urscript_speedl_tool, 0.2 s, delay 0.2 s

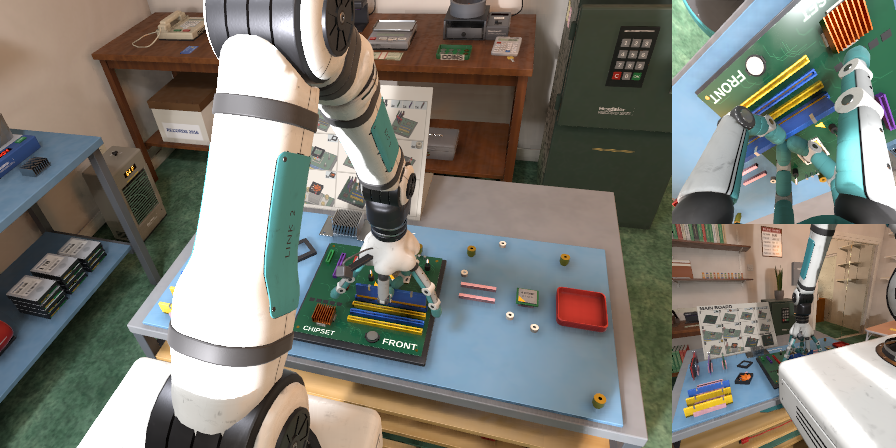R 30 720 633, -1 100 0, 30 0 95, 5, tips 0 -10 131, 98 -32 141, 7 9 132, -7 9 132, -89 -29 145. Base. Camera 792, -7 65 75, 100 10 0

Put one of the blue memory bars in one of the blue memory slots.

speedl(in_tool([0.003, 0.014, 0.000, -0.01, 0.05, -0.04]), a=5)
rq_move(255)
set_thumb([0.000, 0.000, 0.000])
set_index([0.000, 0.000, 0.000])
set_middle([0.000, 0.000, 0.000])
set_ring([0.000, 0.000, 0.000])
set_little([0.000, 0.000, 0.000])
set_base([0.000, 0.000, 0.00])
